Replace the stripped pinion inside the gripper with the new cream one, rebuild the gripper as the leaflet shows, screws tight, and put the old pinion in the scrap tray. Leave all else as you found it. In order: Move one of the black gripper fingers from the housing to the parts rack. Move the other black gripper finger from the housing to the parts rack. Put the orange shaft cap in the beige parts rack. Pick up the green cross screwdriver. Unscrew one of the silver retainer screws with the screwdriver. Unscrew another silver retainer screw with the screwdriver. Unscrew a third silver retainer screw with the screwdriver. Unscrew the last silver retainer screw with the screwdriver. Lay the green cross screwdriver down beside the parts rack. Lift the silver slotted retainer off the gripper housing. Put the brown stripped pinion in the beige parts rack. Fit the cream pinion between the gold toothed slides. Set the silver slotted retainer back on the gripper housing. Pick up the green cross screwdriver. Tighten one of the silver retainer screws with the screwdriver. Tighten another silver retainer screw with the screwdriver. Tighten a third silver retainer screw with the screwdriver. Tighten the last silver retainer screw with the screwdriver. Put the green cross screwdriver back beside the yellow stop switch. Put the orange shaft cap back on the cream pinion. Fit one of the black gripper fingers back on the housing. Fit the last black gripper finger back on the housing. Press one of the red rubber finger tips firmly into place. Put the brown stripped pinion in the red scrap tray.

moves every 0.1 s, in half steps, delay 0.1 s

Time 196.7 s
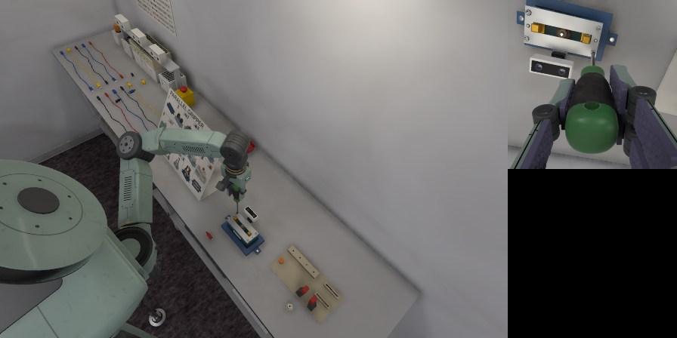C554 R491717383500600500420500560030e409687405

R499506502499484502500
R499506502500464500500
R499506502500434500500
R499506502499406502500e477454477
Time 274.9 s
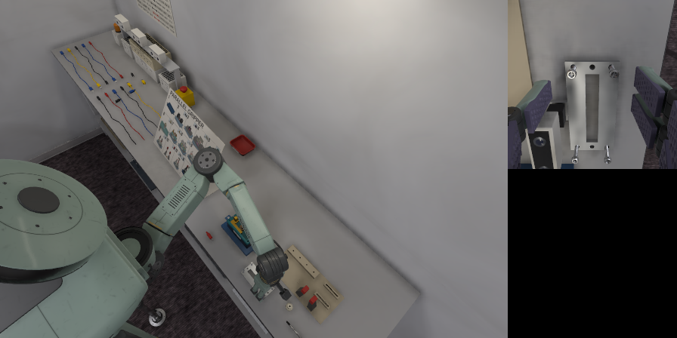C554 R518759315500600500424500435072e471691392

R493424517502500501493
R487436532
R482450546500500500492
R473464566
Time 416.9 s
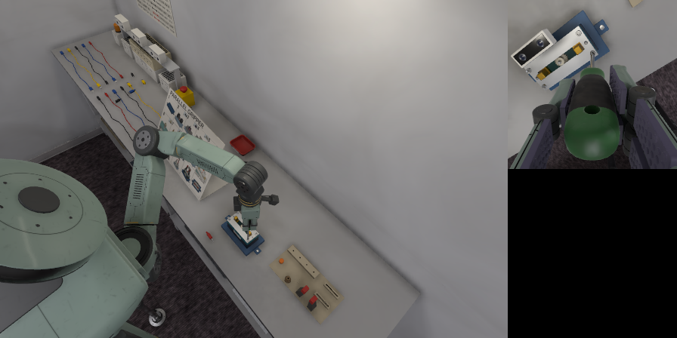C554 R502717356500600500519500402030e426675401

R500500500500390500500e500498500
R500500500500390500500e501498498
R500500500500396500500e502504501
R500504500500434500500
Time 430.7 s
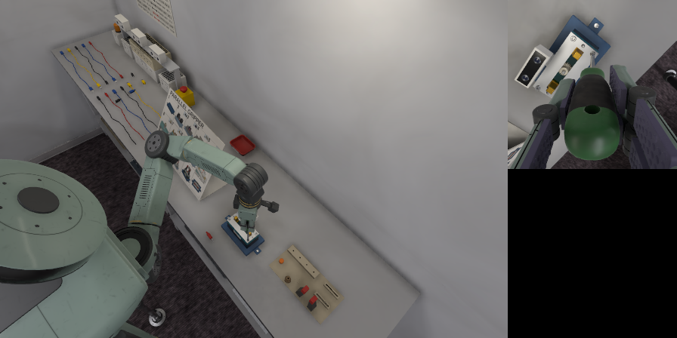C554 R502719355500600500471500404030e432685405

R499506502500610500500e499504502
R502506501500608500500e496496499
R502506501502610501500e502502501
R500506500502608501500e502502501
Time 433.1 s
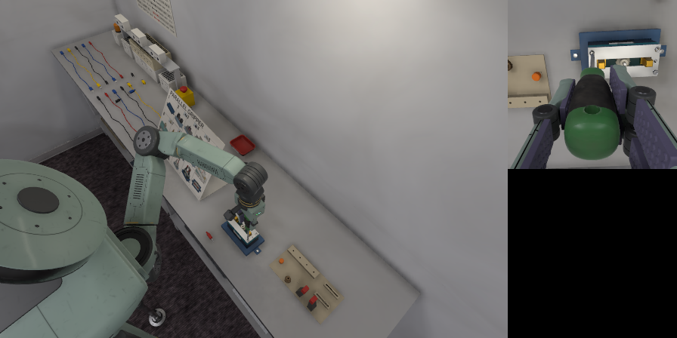C554 R502718356500600500432500573030e427676401

R500498500500392500500e502504501
R500500500500390500500e503506502
R500500500500390500500e502502501
R500500500500388500500e500498500
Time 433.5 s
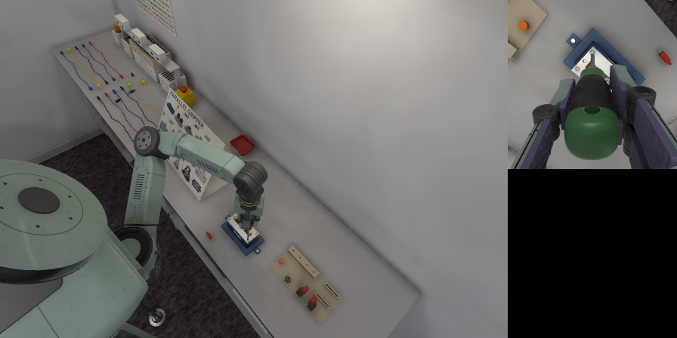C554 R502718356500600500400500503030e427677401

R500500500500390500500e502504501
R500500500500390500500e497494498
R500498500500390500500e496492495
R500498500502390501500e500498500
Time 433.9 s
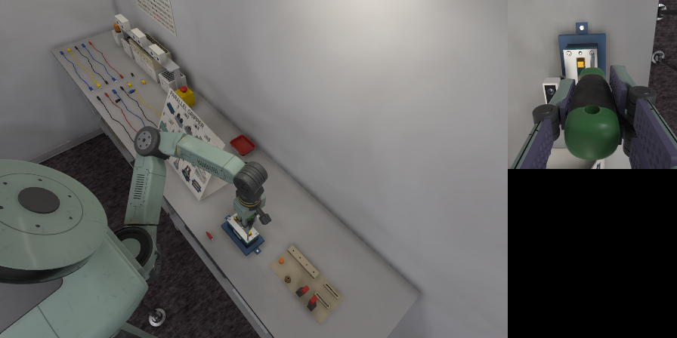C554 R502718356500600500428500430030e427676401

R500500500500388500500e503506502
R500500500501390498500e500500500
R500500500500392500500e498498499
R500498500500390500500e502502501
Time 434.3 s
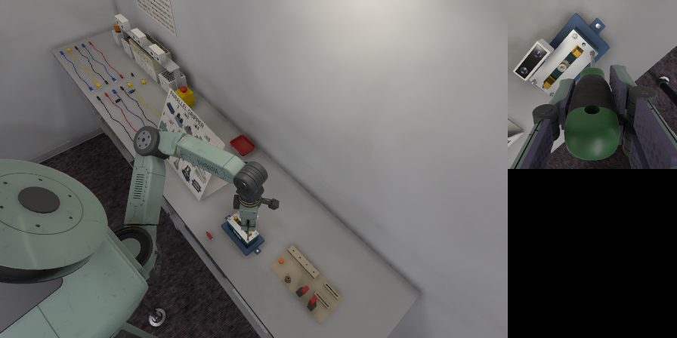C554 R502718356500600500499500400030e426676401

R500500500500390500500e503506502
R500500500500388500500e500500500
R500500500500390500500e502502501
R500500500500398500500e498496499
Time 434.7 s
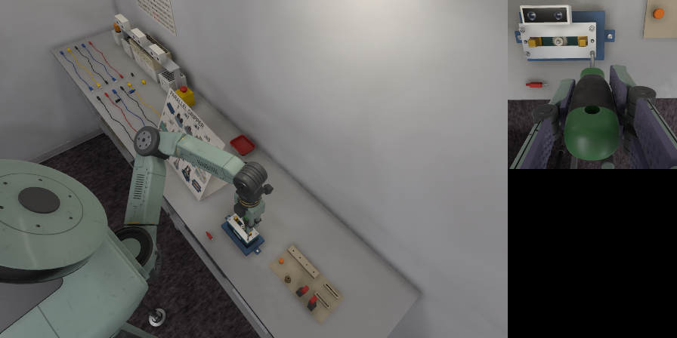C554 R502718356500600500571500430030e426676401

R500506500500434500500
R500510500500474500500
R498508499
R500504500500500500500
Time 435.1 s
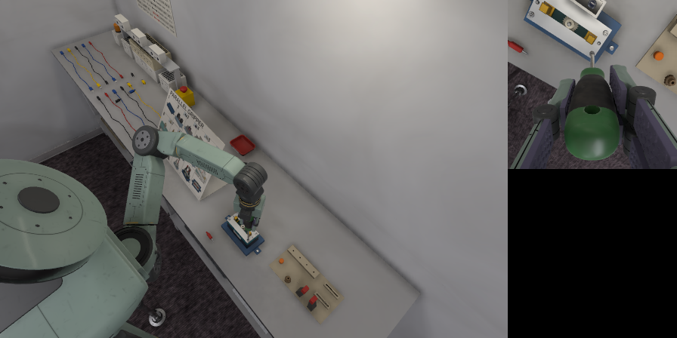C554 R502719356500600500596500472030e426675401

hold
hold
R500504500500516500500
R502506501500536500500e514528512
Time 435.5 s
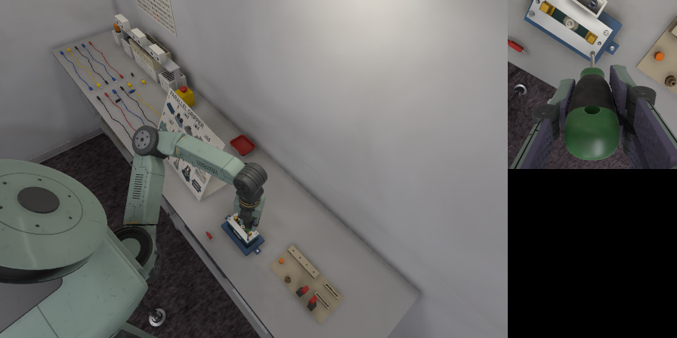C554 R502719356500600500596500471030e426675401

R502506501500566500500
R502506501500592500500
R500506500500604500500e521540515
R500506500500610500500e515528510
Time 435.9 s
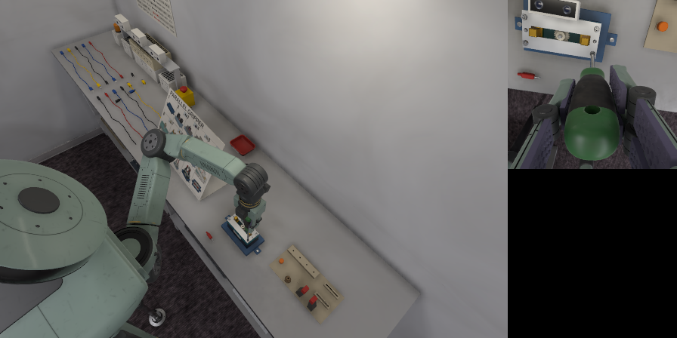C554 R502719356500600500569500428030e430682404

R500506500500610500500e504512505
R502506501500608500500e497500500
R502506501500610500500e499504502
R500506500500606500500e499504502
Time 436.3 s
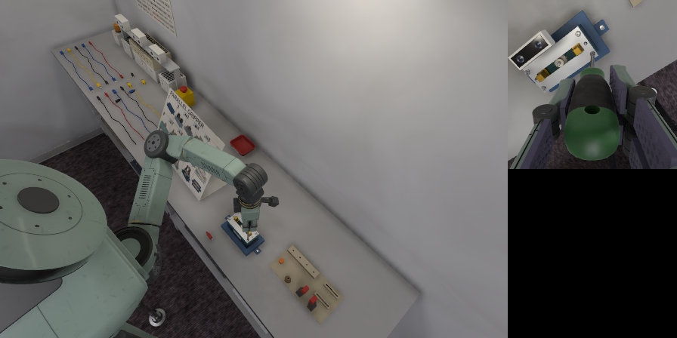C554 R502719355500600500499500400030e432685405

R500506500500608500500e496498499
R499506502500608500500e499504502
R500506503500608500500e499504502
R502506501500610500500e498496499
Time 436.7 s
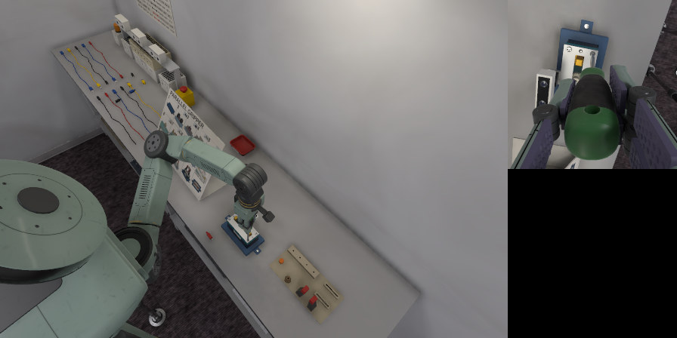C554 R502719355501600500430500429030e431685405

R502506501500608500500e503502500
R500506500500608500500e500502500
R500506500500608500500e503508502
R500506500500608500500e502504501
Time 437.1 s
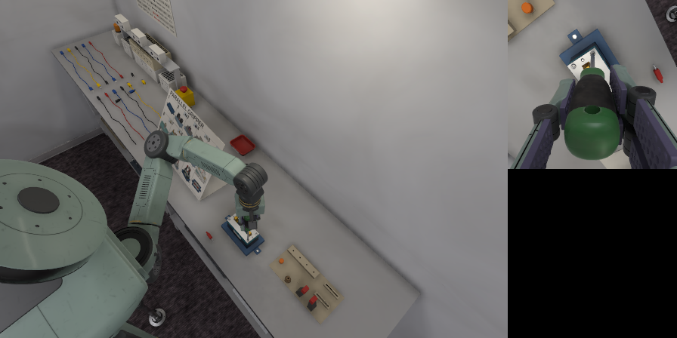C554 R502719355500600500400500497030e431685405

R502506501500610500500e498498499
R500506503500608500500e500502500
R502506501500608500500e500504503
R500506500501608498500e496496499
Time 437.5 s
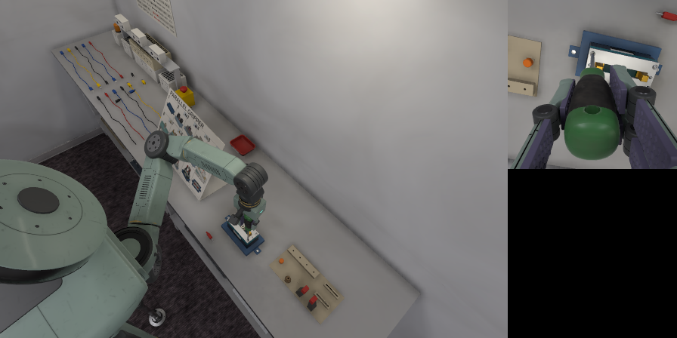C554 R502719356500600499427500568030e432686405

R500506500501608498500e500502500
R502506501501606498500e502506501
R502504501500608500500e513522506
R502504501500602500500e505512503
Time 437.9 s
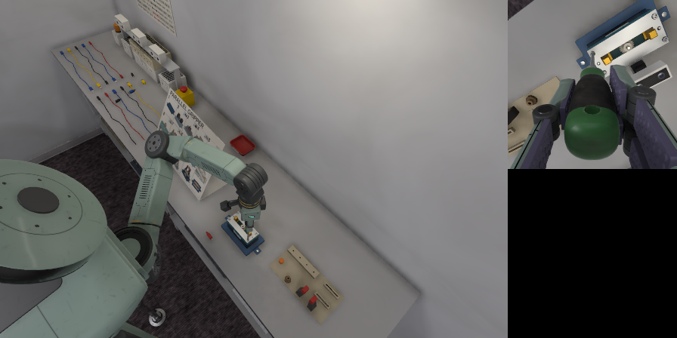C554 R502719355500600500495500600030e432686405

R499498502501566498500e496496499
R499492502501520498500
R500490500501462498500
R500494500500416500500
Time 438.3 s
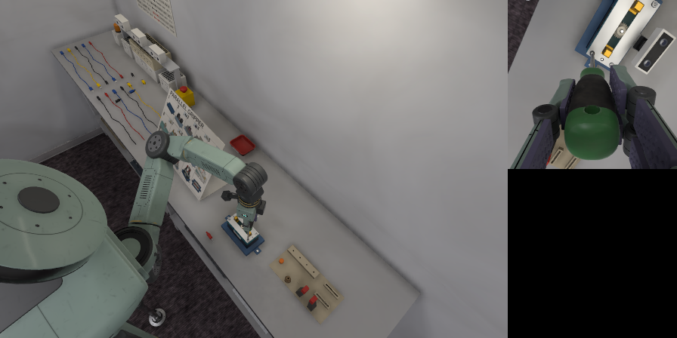C554 R502718356500600500528500596030e432686405

R500498500500394500500e474458484
R500498500500390500500
R500500500500392500500e485476490
R500500500500390500500e493490495
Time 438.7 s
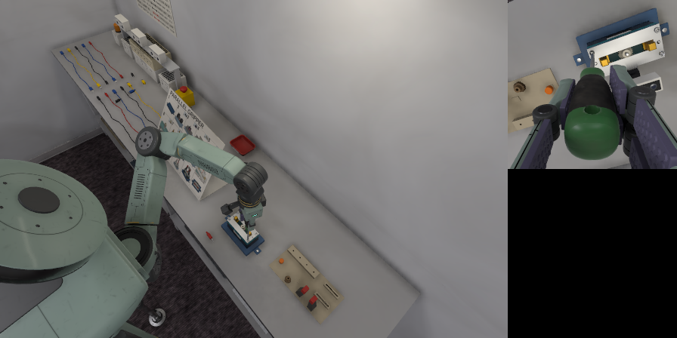C554 R502718356500600500455499589030e427677402

R500500500498392499500e496498499
R500500500500390500500e496498499
R500500500500392500500e502504501
R500500500500392500500e503506502
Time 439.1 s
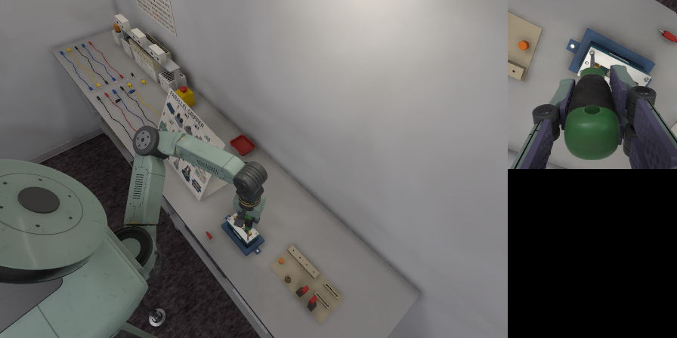C554 R502718356500600500405500531030e426676401

R500498500500392500500e502500501
R500498500500390500500e500498500
R500500500501392498500e502504501
R500500500501390498500e503506502
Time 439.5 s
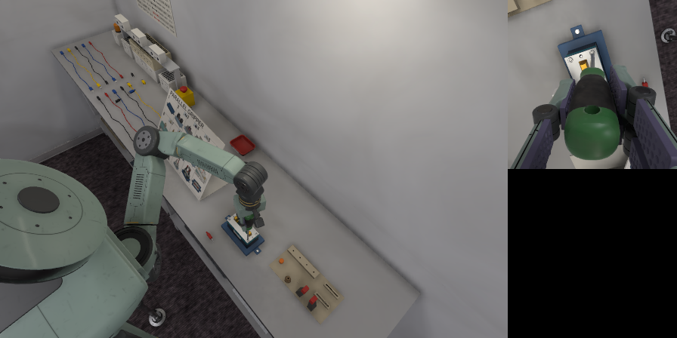C554 R502718356500600500411500454030e427676401

R500500500500390500500e502502501
R500500500500390500500e500496497
R500500500500390500500e497496498
R500498500500388500500e497494498
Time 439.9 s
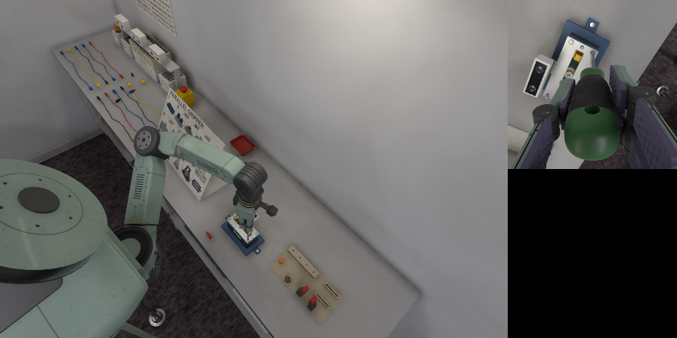C554 R502718356500600500470500405030e427677401

R500498500500388500500e498496499
R500500500500390500500e502504501
R500500500500390500500e503506502
R500500500500390500500e500500500
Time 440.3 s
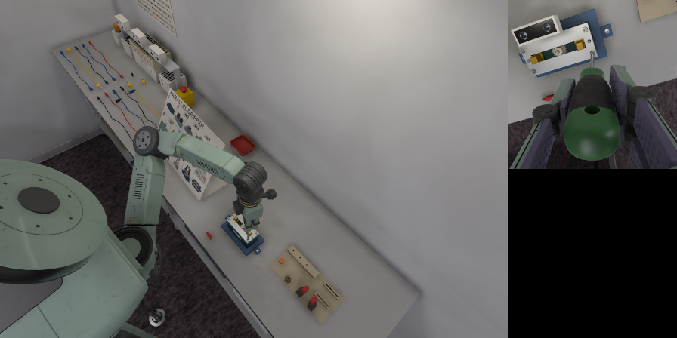C554 R502718356500600500548500412030e426676401

R500500500500392500500e502500501
R500500500500398500500e498498499
R500506500500434500500
R500510500500474500500
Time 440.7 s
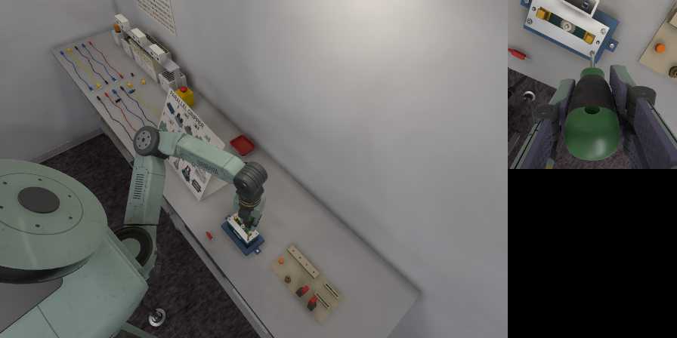C554 R502718356500600500595500467030e426676401

R498508499
hold
R500502500
hold
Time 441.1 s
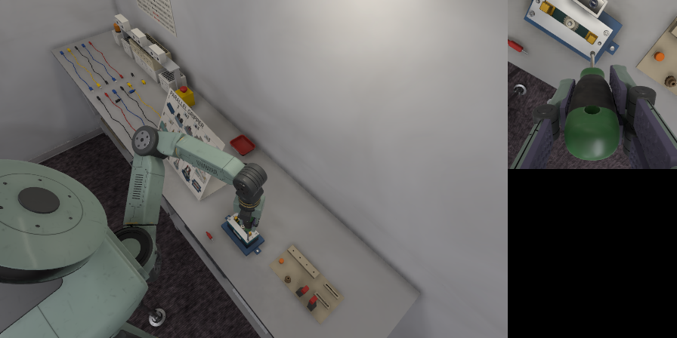C554 R502719356500600500596500472030e426676401

R500502500500504500500
R500504500500516500500
R502506501500536500500
R502506501500568500500
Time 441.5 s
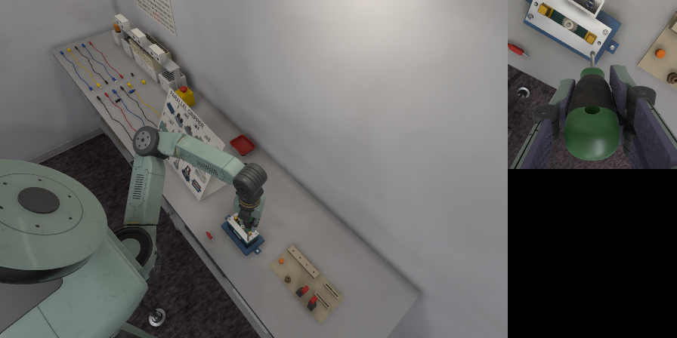C554 R502719356500600500594500465030e426676401

R502506501500598500500e532560525
R500506500500614500500e526548518
R500506500500616500500e513526509
R500506500500614500500e502510504
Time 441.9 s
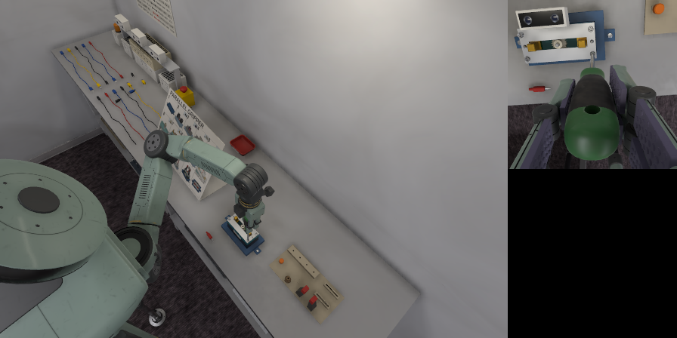C554 R502719356500600500551500414030e431685405

R502506501500618500500e497500500
R502506501499616502500e500506503
R500506500500614500500e500508503
R500506500500616500500e497502500
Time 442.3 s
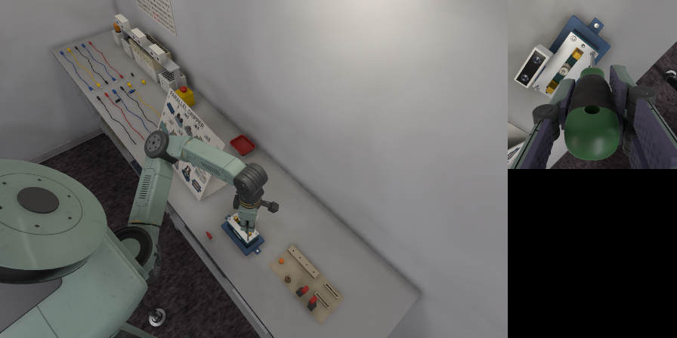C554 R502719356500600500471500404030e432685405

R499506502500616500500e497496498
R500506503500618500500e497500500
R502506501500608500500e498498499
R502506501502572501500
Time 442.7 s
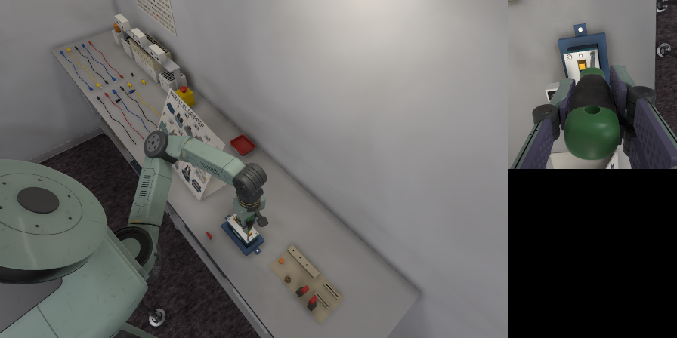C554 R502719356501600500410500456030e431685405

R500506500502528501500
hold
R499506502500502500500
hold
